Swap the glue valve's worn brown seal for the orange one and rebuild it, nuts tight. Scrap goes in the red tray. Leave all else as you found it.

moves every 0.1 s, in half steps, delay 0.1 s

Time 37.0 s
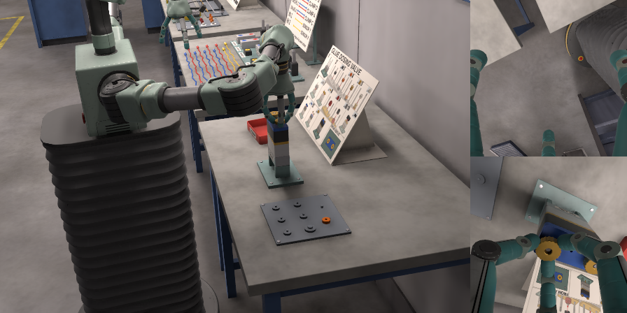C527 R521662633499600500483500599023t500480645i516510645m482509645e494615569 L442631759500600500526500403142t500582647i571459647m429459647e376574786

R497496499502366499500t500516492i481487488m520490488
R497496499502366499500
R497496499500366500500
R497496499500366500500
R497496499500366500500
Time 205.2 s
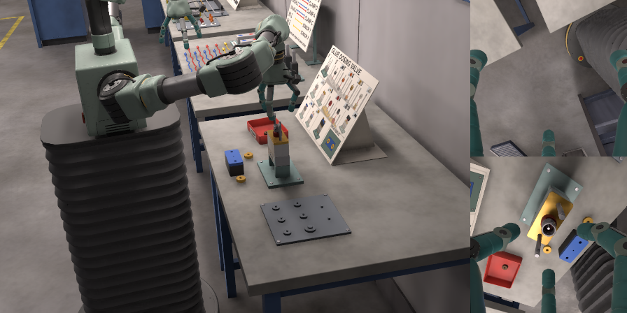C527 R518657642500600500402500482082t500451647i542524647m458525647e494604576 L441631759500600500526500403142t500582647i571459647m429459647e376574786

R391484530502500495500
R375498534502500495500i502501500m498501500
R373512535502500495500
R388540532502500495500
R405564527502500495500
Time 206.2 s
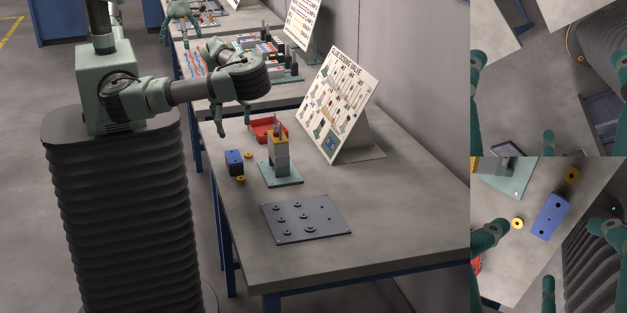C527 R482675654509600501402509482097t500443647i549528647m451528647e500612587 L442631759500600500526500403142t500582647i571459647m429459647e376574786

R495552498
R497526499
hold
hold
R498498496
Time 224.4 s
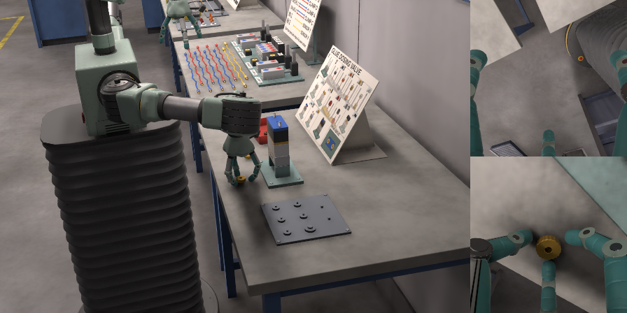C527 R489708632500600500536500407044t500470647i526515646m474515646e494628565 L441631759500600500526500403142t500582647i571459647m429459647e376574786

Rt500505500i496498500m504497500
Rt500505500i496498500m504498500
Rt500505500
Rt500502499i496498499m504498499
Rt500506497i490494495m510494495
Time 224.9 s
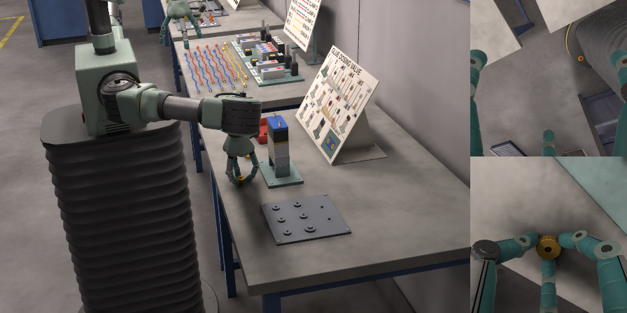C527 R489708632500600500536500407028t500478647i519511647m481511647e494628565 L441631759500600500526500403142t500582647i571459647m429459647e376574786

Rt500511495i484491492m516490492
R499492498t500513494i483490491m518490490
R497480499
R497460499500496500500t500513494
R497438499500488500500i484490491m518491490
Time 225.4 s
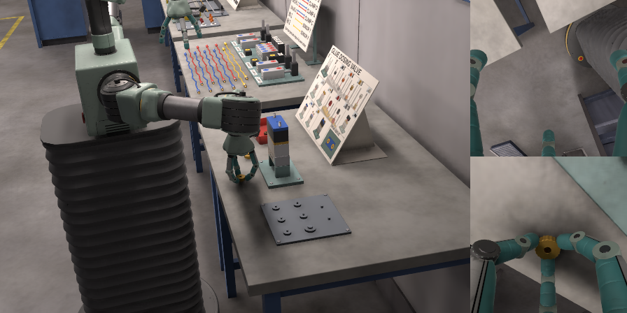C527 R489706632500600500536500407024t500479646i517510646m483509646e493627565 L442631759500600500526500403142t500582647i571459647m429459647e376574786

R499414498500474500500t500513494
R499390498500456500500i483490491m519491490
R500374500500440500500t500514494i483489490
R502366499500428500500
R509364500500420500500
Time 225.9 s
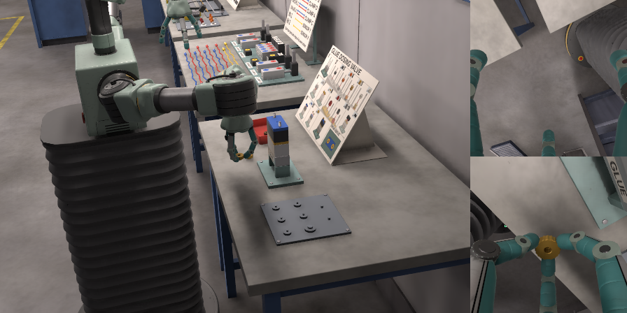C527 R489685632500600500561500421023t500479646i517509646m483509646e491615563 L441631759500600500526500403142t500582647i571459647m429459647e376574786

R518366499500416500500
R535374501500414500500
R554388502498416501500
R579414502498420501500
R599446503498424501500
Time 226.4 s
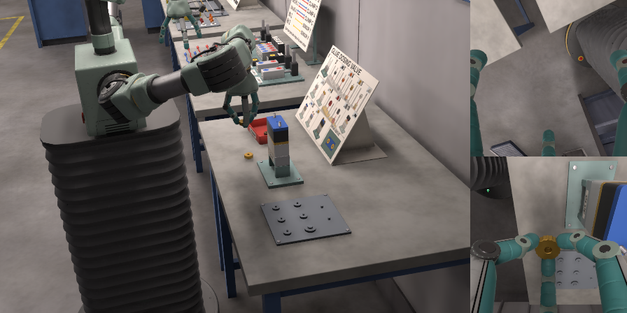C527 R496658632500600500596500471023t500479646i517509646m483509646e485597563 L441631759500600500526500403142t500582647i571459647m429459647e376574786

R608478502500430500500
R607500503500440500500
R587512500501454497500
R557520501499468498500
R529516498499482498500
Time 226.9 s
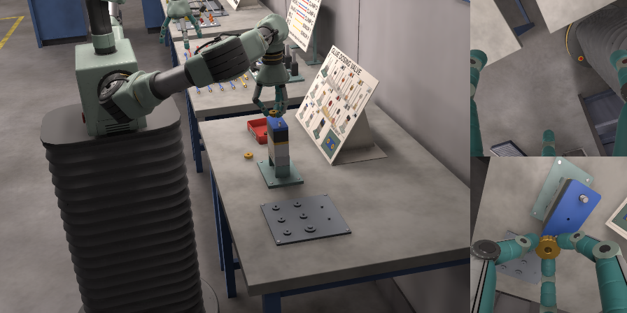C527 R518655633499600500599501516023t500479646i517509646m483509646e487593569 L442631759500600500526500403142t500582647i571459647m429459647e376574786

hold
R502502499501498497500
hold
hold
hold
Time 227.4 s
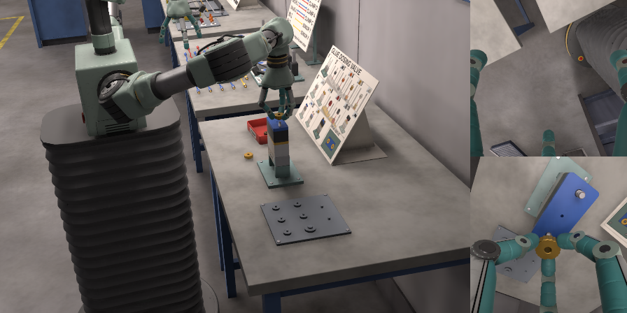C527 R521657633500600500598500522023t500479646i517509646m483509646e489595571 L441631759500600500526500403142t500582647i571459647m429459647e376574786

R499500498
R499504498
R501508497
R499510498
R499510498
R497510499
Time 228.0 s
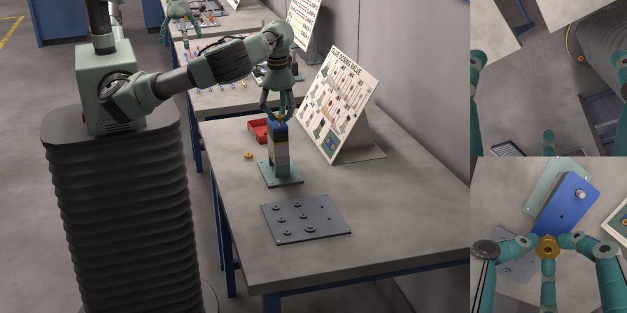C527 R521659633500600500598500522023t500479646i517509646m483509646e489596571 L441631759500600500526500403142t500582647i571459647m429459647e376574786

R499510498
R499512498
R498510496
hold
R499500498
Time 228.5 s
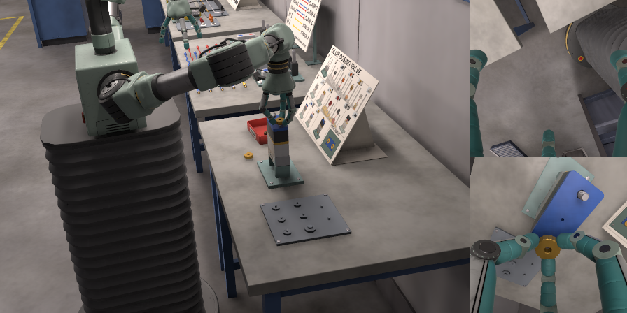C527 R521662633500600500598500522023t500479646i517509646m483509646e490597570 L441631759500600500526500403142t500582647i571459647m429459647e376574786

Ri482490490m517490490
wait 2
R499500498500508500500t500516493i480489489m519489489
R499500498500518500500t500517492i479488488m521488488
R499500498500540500500i478488487m521488487
R499500498500564500500
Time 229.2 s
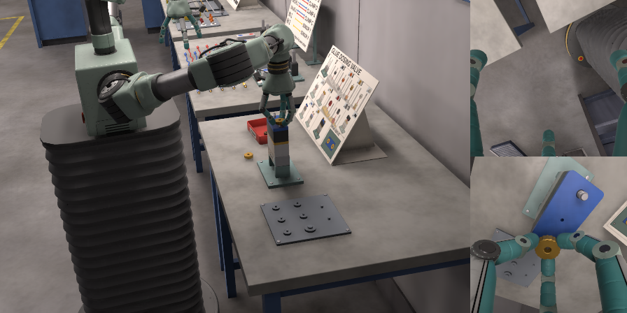C527 R521662633500600500598500518023t500479646i517509645m483509646e490597570 L441631759500600500526500403142t500582647i571459647m429459647e376574786

R499500498500594500500
R497500499500616500500e503506501
R497500499500630500500
R497500499500636500500
R497500499500638500500
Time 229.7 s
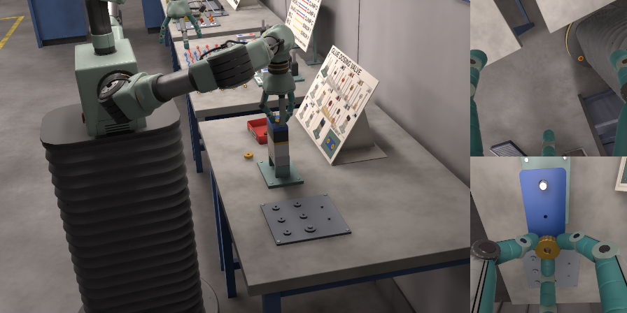C527 R521662633499600500588500452023t500479646i516509645m483509646e490598570 L441631759500600500526500403142t500582647i571459647m429459647e376574786

R497500499500638500500
R497500499499638498500
R498498501499636498500
R498500501499636498500
R500500500502636499500
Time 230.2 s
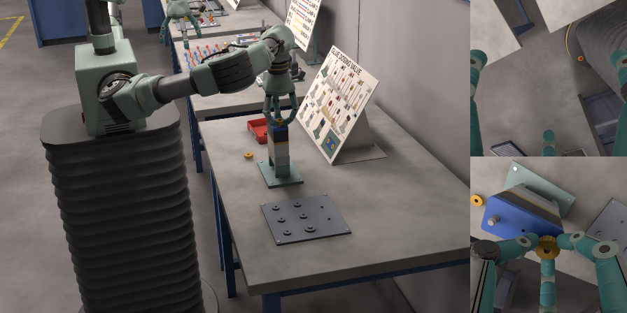C527 R521662633500600500505500400023t500479646i516509645m483509646e491601570 L441631759500600500526500403142t500582647i571459647m429459647e376574786

R500500500502638499500
R500498500500638500500
R500498500500638500500
R500498500500636500500
R500500500499636498500
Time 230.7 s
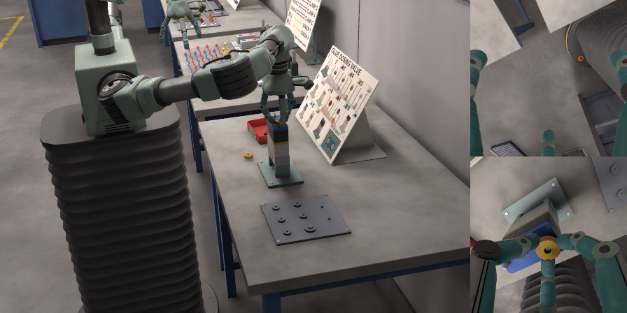C527 R521662633500600500417500444023t500480645i516510645m483509646e492605569 L441631759500600500526500403142t500582647i571459647m429459647e376574786

R500500500499636498500
R500498500500638500500
R499498498500638500500i480486487m522488487
R499498498500638500500
R499498498500636500500
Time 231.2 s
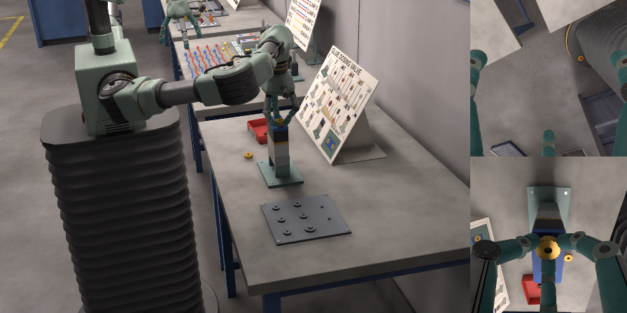C527 R521662633500600500409500541023t500480645i517510646m483509646e493609569 L441631759500600500526500403142t500582647i571459647m429459647e376574786

R499498498500636500500e504518500
R499498498500636500500
R499498498500636500500
R498500496500636500500i478488487m521486487
R498498496500636500500
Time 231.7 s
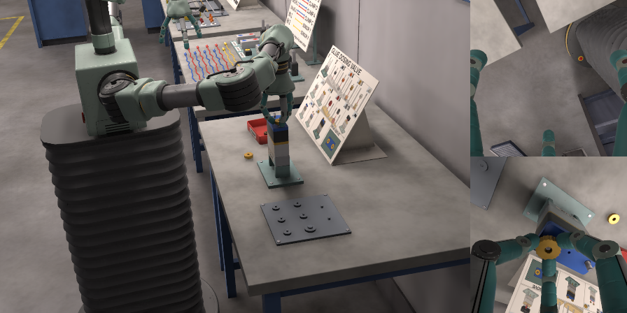C527 R521662633500600500487500599023t500480646i517509646m484510646e494613569 L441631759500600500526500403142t500582647i571459647m429459647e376574786

R498498496500628500500
R498498496500590500500
R496498497500546500500
R496498497500514500500
hold
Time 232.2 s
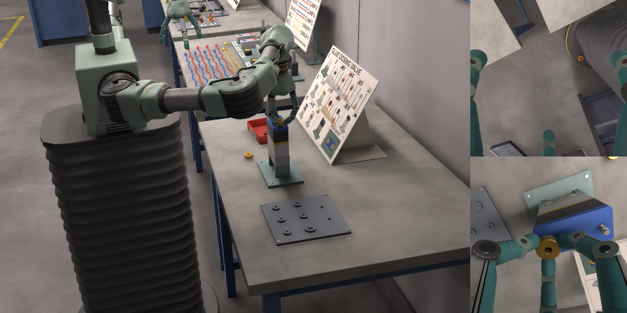C527 R521662633500600500562500578023t500480646i517509646m483509646e495617569 L442631759500600500526500403142t500582647i571459647m429459647e376574786

hold
R496498497500494500500t500512494i483490491m516490491
R496498497500482500500t500504498i494496497m506496497
R498498496500444500500t500499500i501500500m499500500
R498498496500406500500t500498500i502501500m499501500
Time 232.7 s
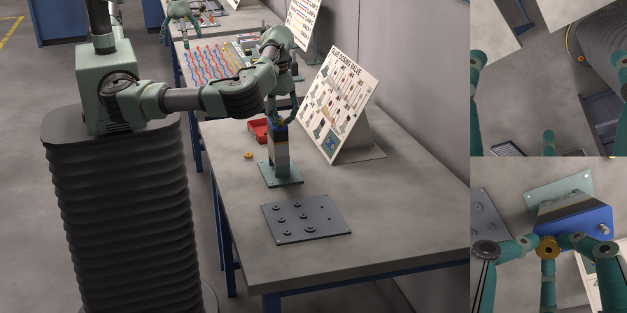C527 R521662633500600500561500579024t500479646i517510646m483509646e495617569 L442631759500600500526500403142t500582647i571459647m429459647e376574786

R498498496500378500500t500497500i503501500m498502500
R497498499500368500500t500497500i503500500
R497498499500366500500t500498500m499502500
R497498499500366500500i502501500m498502500
R499498498500366500500t500499500i502501500
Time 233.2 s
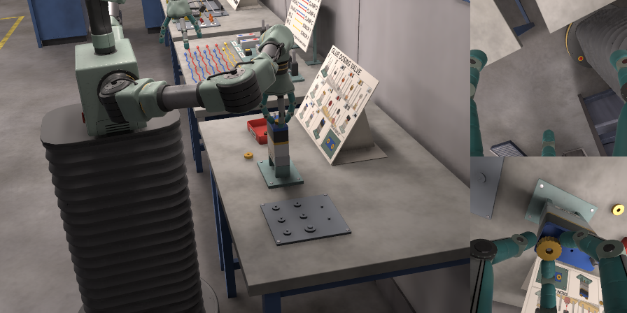C527 R521662633500600500482500598031t500475646i521511646m480511646e494612569 L441631759500600500526500403142t500582647i571459647m429459647e376574786

R499498498502366499500t500498501i502502500m498501500
R499496498502366499500m498501500
R497498499500366500500
R497496499500366500500
R497498499500366500500
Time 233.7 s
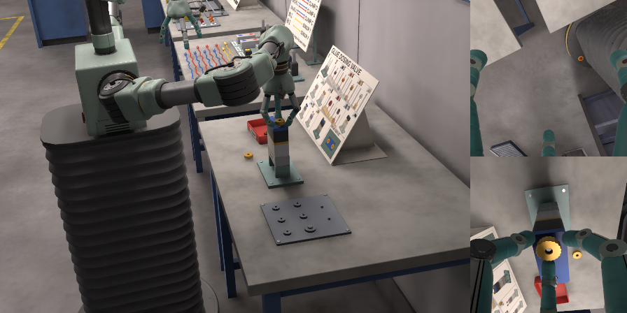C527 R521662633500600500407500537037t500473647i523513646m477513646e492608569 L442631759500600500526500403142t500582647i571459647m429459647e376574786

R499496498500366500500
R499498498500366500500
R499498498500366500500
R497498499502366499500
R497498499502366499500
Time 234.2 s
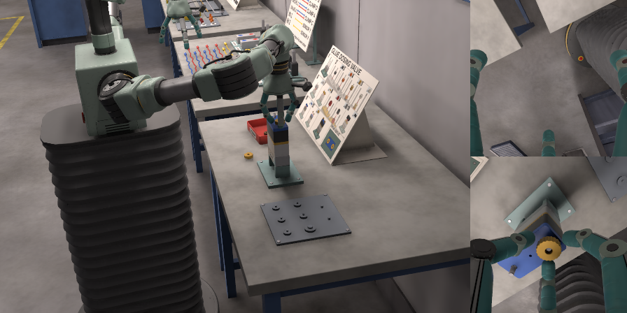C527 R521662633500600500419500441037t500473647i523513646m477513646e492604569 L441631759500600500526500403142t500582647i571459647m429459647e376574786

R497496499500366500500
R498496496500366500500
R499498498500366500500
R497498499500366500500
R497498499500366500500
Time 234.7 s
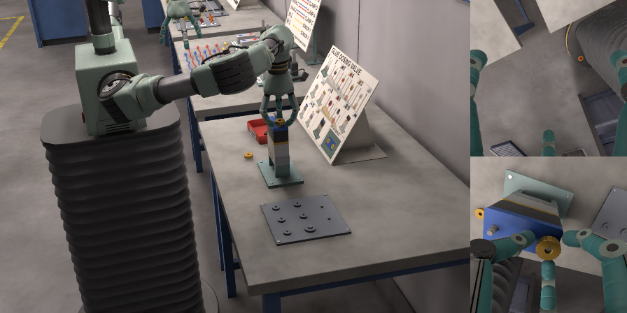C527 R521662633500600500507500400037t500473647i523513646m477513646e491601569 L441631759500600500526500403142t500582647i571459647m429459647e376574786

R497496499500366500500
R499496498500366500500
R499498498500366500500
R499498498500366500500
R496498497500366500500
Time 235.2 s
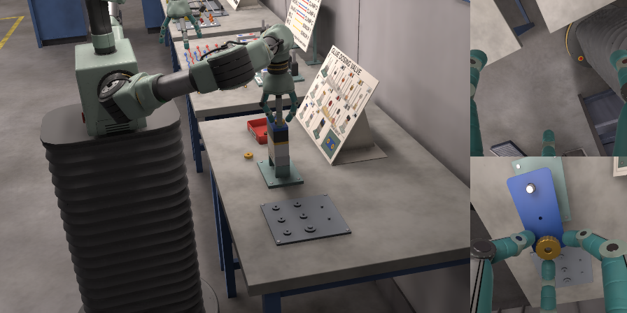C527 R521662633500600500588500453037t500473647i523513646m477513646e490599570 L441631759500600500526500403142t500582647i571459647m429459647e376574786

R497496499500374500500
R497498499500410500500
hold
hold
hold
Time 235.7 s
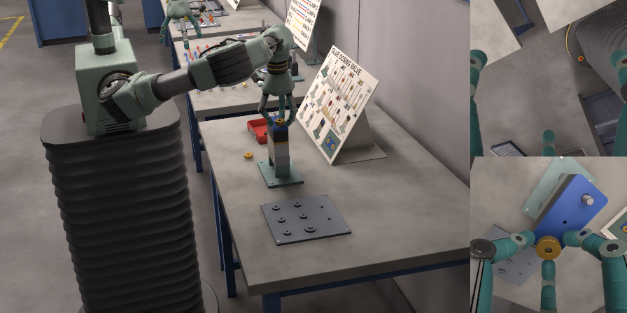C527 R521662633500600500595500530037t500473647i523513646m477513646e489597570 L441631759500600500526500403142t500582647i571459647m429459647e376574786

hold
Rt500505500i497498500m504498500
R498498496500502500500
R498498496500506500500t500505500i497498500
R498498496500514500500t500503500i496498500m504498500
R497498499500530500500t500502499i498499499m502499499
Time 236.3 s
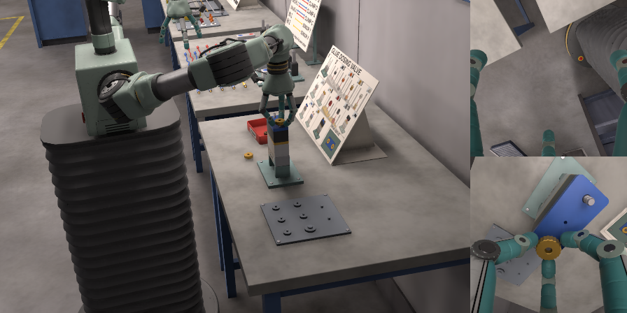C527 R521662633500600500596500529030t500478647i520512646m480512646e489597570 L441631759500600500526500403142t500582647i571459647m429459647e376574786

R497498499500548500500t500508496i491495495m509495495
R499498498500578500500t500514493i483491491m516490491
R499496498500604500500t500516493i481490490m518489490
R499496498500622500500e503506501
R499496498502628499500t500515493m516489491
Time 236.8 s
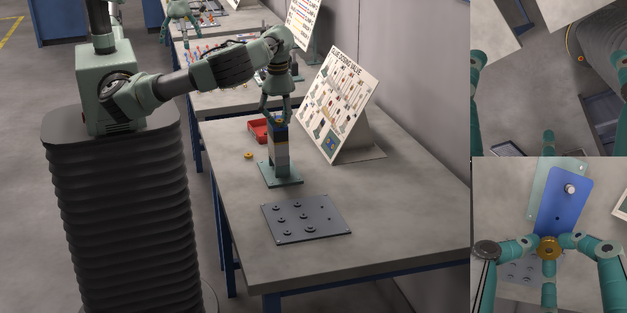C527 R521662633499600499599500487023t500480645i518509645m484510645e490598570 L442631759500600500526500403142t500582647i571459647m429459647e376574786

R499496498502630499500t500516492i481491489m517488489
R499496498499630498500t500517491i479490488m519487488
R499496498500630500500
R499496498500628500500
R499496498500628500500i480490489
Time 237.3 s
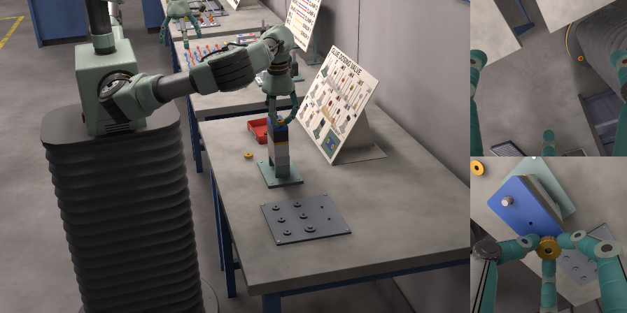C527 R521662633499600500545500411023t500481646i518509645m483510645e490600570 L441631759500600500526500403142t500582647i571459647m429459647e376574786

R499496498500630500500
R499496498500630500500
R499496498499630498500
R499496498500630500500
R499496498500630500500
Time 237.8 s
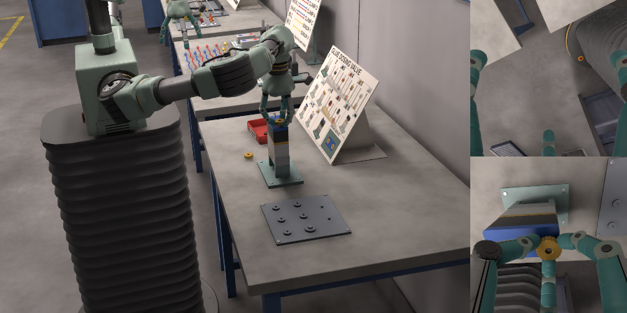C527 R521662633500600501452500412023t500481645i517510645m483510645e491603569 L441631759500600500526500403142t500582647i571459647m429459647e376574786

R498496496500630500500
R496496497500630500500
R496496497500630500500
R497496499500630500500e505508504
R496496497500628500500
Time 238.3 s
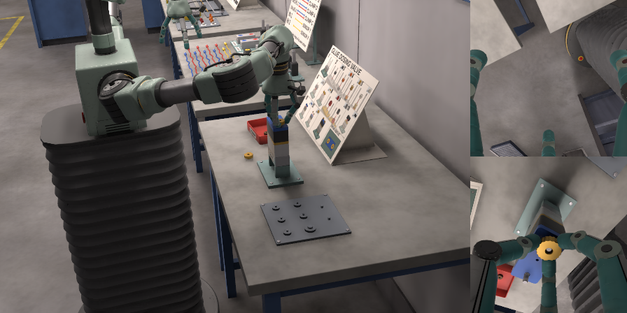C527 R521663633500600501400500491023t500481645i518510645m483510645e492607568 L442631759500600500526500403142t500582647i571459647m429459647e376574786

R497496499500628500500t500516492m519486488
R497496499500628500500
R497496499500630500500
R497496499500630500500
R497496499500630500500
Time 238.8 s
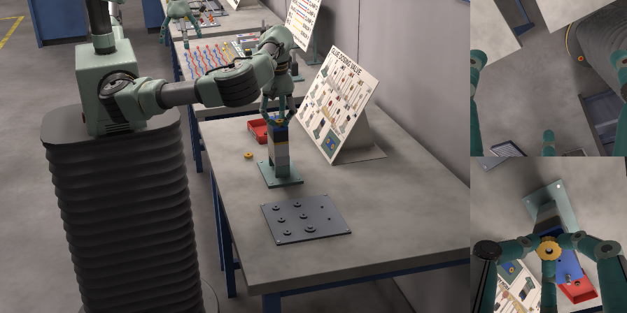C527 R521663633500600500436500577023t500481645i518510645m483510645e493610569 L442631759500600500526500403142t500582647i571459647m429459647e376574786

R497496499500630500500
R497496499500630500500
R497496499500630500500
R497496499500622500500
R497496499500586500500
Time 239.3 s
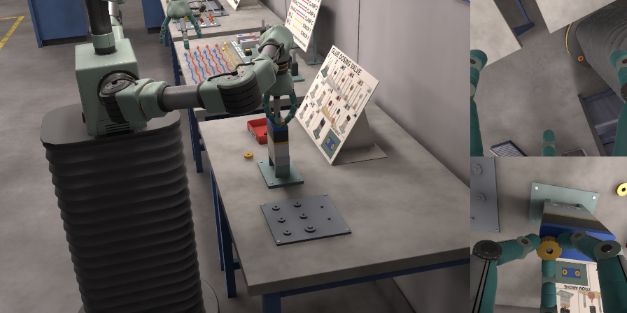C527 R521663633500600499528500596023t500481645i517510645m483510645e494614569 L442631759500600500526500403142t500582647i571459647m429459647e376574786

hold
hold
R499496498502502499500
hold
Ri479490488m518486488
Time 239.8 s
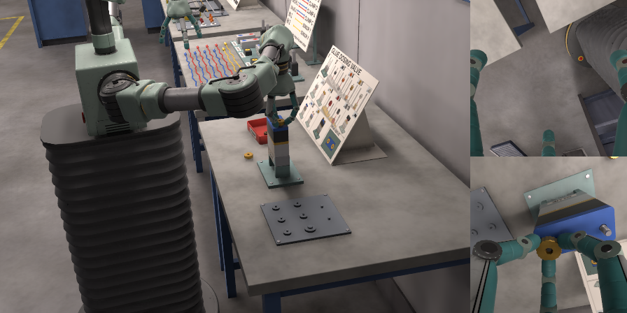C527 R521663633500600499562500579023t500481645i517510645m483510645e495616569 L442631759500600500526500403142t500582647i571459647m429459647e376574786

Rt500512494i484493492m514489492
R497496499500494500500t500504499i494497498m505496498
R497496499500482500500t500499500i501500500m500501500
R497496499500446500500t500498500i502501500m499501500
R499496498500406500500t500497500i503501500m498502500
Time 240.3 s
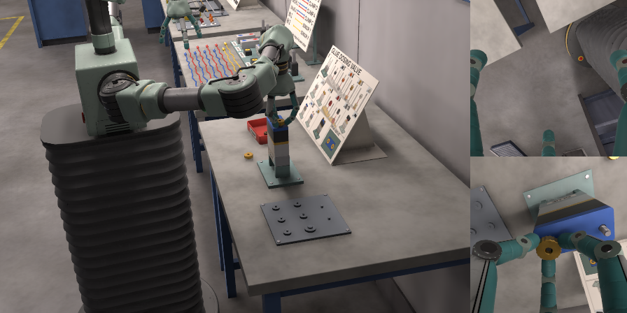C527 R521662633500600500559500581025t500479646i518510646m482510646e494616569 L441631759500600500526500403142t500582647i571459647m429459647e376574786

R499498498500378500500
R497498499500368500500
R497498499500366500500t500498500i501501500m498501500
R497498499500366500500t500497500i502502500m498501500
R497498499500366500500i502502501m497501501
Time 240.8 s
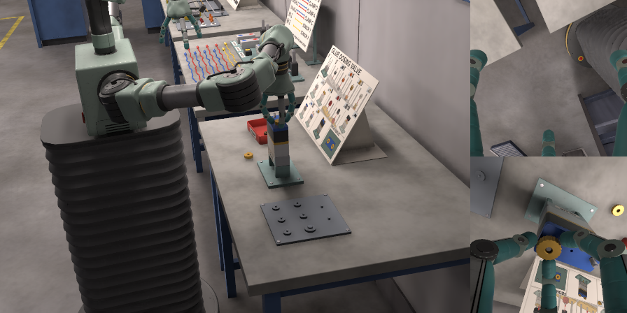C527 R521662633500600500480500598031t500476646i521511646m480512646e493612569 L441631759500600500526500403142t500582647i571459647m429459647e376574786

R497498499500368500500
R499496498500368500500
R498496496500366500500
R499498498500366500500
R496498497500366500500
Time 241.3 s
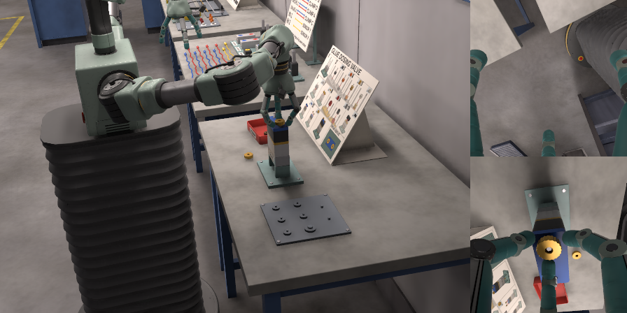C527 R521662633500600500407500536037t500474646i523513646m477513646e492608569 L442631759500600500526500403142t500582647i571459647m429459647e376574786

R497498499502366499500
R496498497502366499500
R499498498502366499500
R499498498500368500500
R499496498500368500500
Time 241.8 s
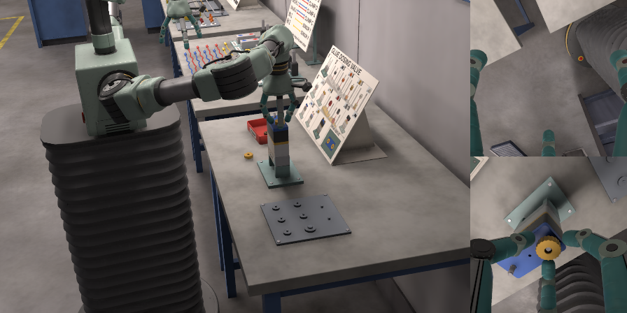C527 R521662633500600500420500440037t500474646i523513646m477513646e491604569 L441631759500600500526500403142t500582647i571459647m429459647e376574786

R497496499500366500500
R497498499500366500500
R497498499500366500500
R497498499500366500500
R499498498500366500500
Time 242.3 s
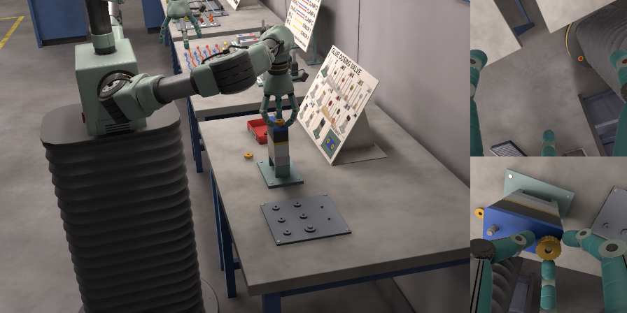C527 R521662633500600500507500400037t500474646i523513646m477513646e491601569 L441631759500600500526500403142t500582647i571459647m429459647e376574786

R497498499500366500500
R499496498500366500500
R497496499502366499500
R498498496500368500500
R496498497500368500500
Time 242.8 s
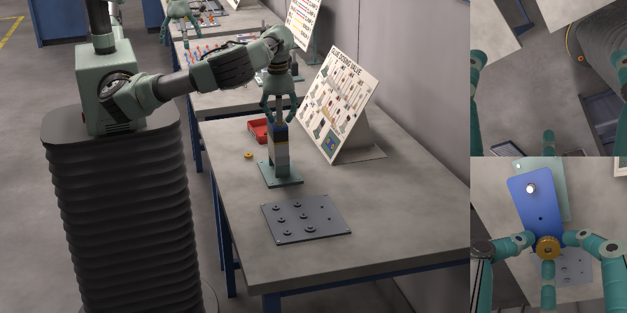C527 R521662633500600500588500453037t500474646i523513646m477513646e490598570 L441631759500600500526500403142t500582647i571459647m429459647e376574786

R499498498500374500500
R497498499500410500500
hold
hold
R499498498500498500500
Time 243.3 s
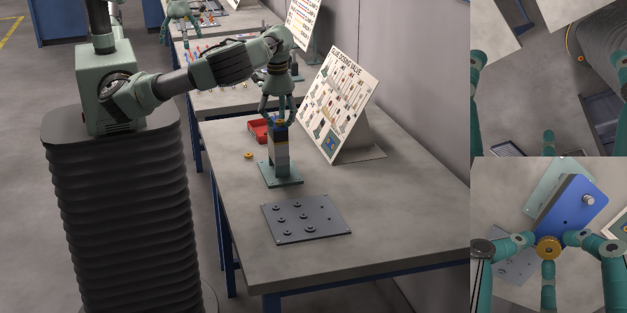C527 R521662633500600500596500529037t500474646i523513646m477513646e489597570 L441631759500600500526500403142t500582647i571459647m429459647e376574786

hold
hold
Rt500503500i497498500m504498500
R497498499500502500500t500504500i496498500
R497498499500508500500i496498500m504498500
R497498499500514500500t500504500i496498500m503498500
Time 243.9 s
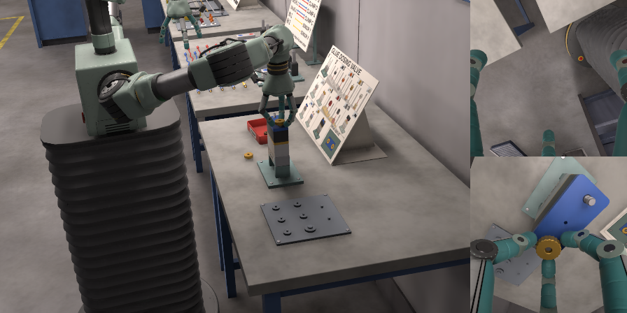C527 R521662633500600500595500530031t500477646i520512647m480511647e489597570 L441631759500600500526500403142t500582647i571459647m429459647e376574786

R499496498500530500500t500502500i496498499m504498499
R499496498500548500500t500508497i489494495m511494495
R499498498500578500500t500513494i484491491m517490491
R497498499500604500500i484491491
R496496497500622500500i485492492
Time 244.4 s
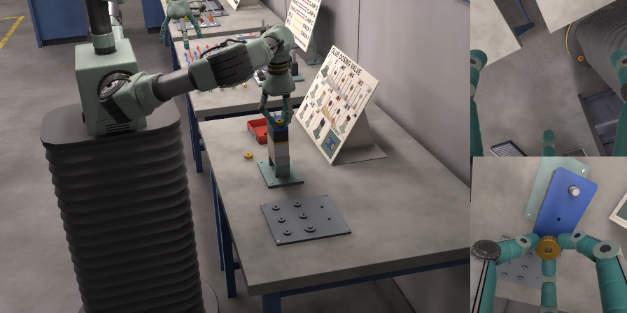C527 R521663633500600499600500495024t500479646i517510646m483510646e490598570 L442631759500600500526500403142t500582647i571459647m429459647e376574786

R497496499502628499500i485492492m515490491e502506499
R497496499502630499500t500513494i483491491m516489490
R497496499500630500500t500515493i481490489m519488489
R497496499500630500500t500517492i479489488m521487487
R497496499500628500500i478488487
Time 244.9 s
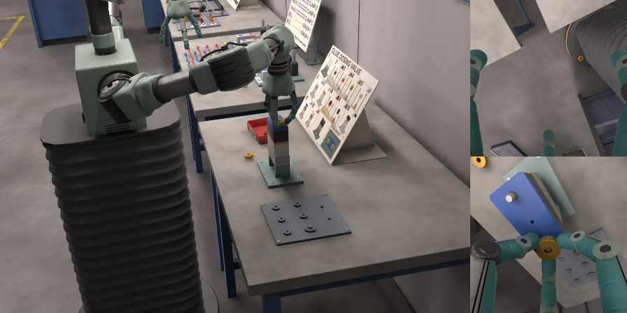C527 R521663633499600500554501416023t500480646i517510646m483510646e490599570 L441631759500600500526500403142t500582647i571459647m429459647e376574786

R497496499499628498500
R497496499499628498500
R497496499500630500500
R499496498500630500500
R499496498500630500500
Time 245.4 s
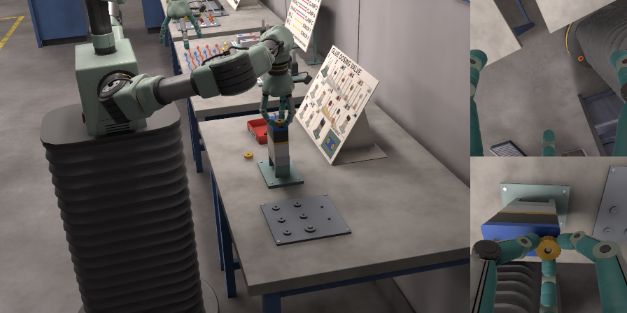C527 R521663633500600500461500408023t500480646i517510645m483510646e491602569 L442631759500600500526500403142t500582647i571459647m429459647e376574786

R499496498500630500500
R499496498500630500500
R499496498500630500500
R499496498500630500500
R499496498500630500500m521486486
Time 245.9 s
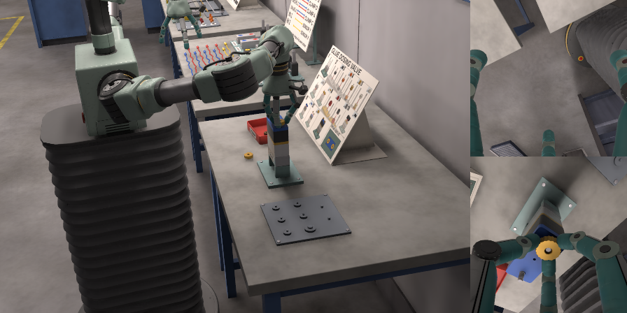C527 R521663633500600500402500481023t500480646i517510645m483510646e492606569 L441631759500600500526500403142t500582647i571459647m429459647e376574786

R499496498500630500500
R499496498500630500500
R499496498500630500500
R499496498500630500500
R499496498500630500500
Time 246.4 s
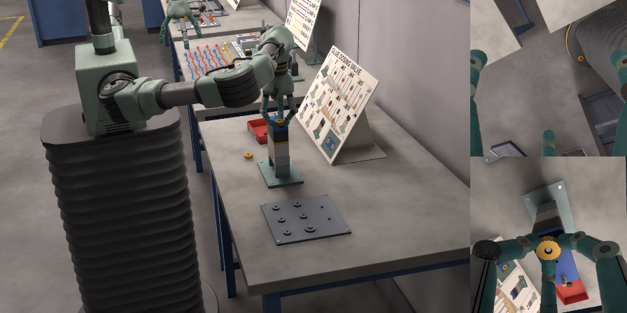C527 R521663633500600500429500571023t500480646i517510646m483510646e493610568 L441631759500600500526500403142t500582647i571459647m429459647e376574786

R499496498500628500500
R499496498500628500500e506512506
R499496498500628500500
R499496498500630500500
R499496498500624500500
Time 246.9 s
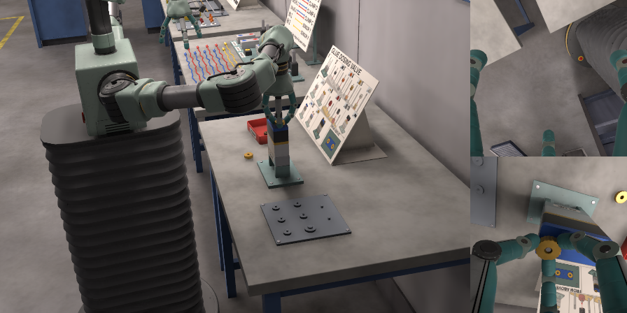C527 R521663633500600500518500598023t500480646i517510646m483510646e494613569 L441631759500600500526500403142t500582647i571459647m429459647e376574786

R498496496500588500500
hold
hold
hold
hold
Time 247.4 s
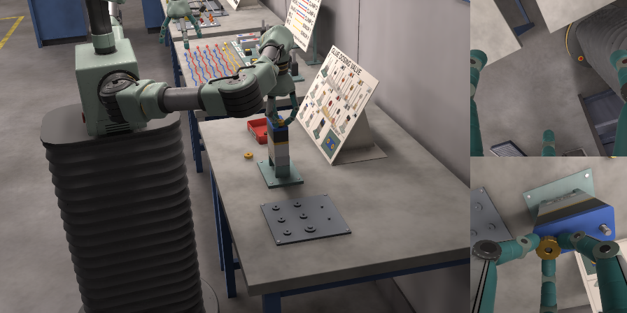C527 R521663633500600500562500578023t500480646i517510646m484510646e494616569 L442631759500600500526500403142t500582647i571459647m429459647e376574786

R497496499500494500500t500509496i489494494m511492494
R497496499500482500500t500499500i500499500m501500500
R497496499500444500500t500498500i501501500m499501500
R496496497500406500500t500498500i502501500m498502500
R496498497500378500500t500497500i503501500m497502500
R498498496500370500500
